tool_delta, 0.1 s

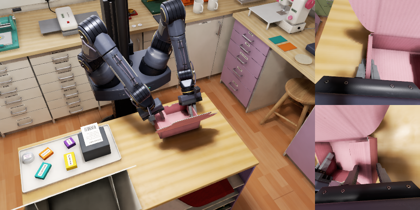R 24 990 838, 35 92 14, -86 38 -33, 46. L 208 1027 893, 23 77 -59, -93 0 -37, 9. Base. Camera 1051, 2 73 69, 100 -2 0

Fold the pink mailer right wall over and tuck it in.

R503504510472505499485 L497500509500502500499 B500500500
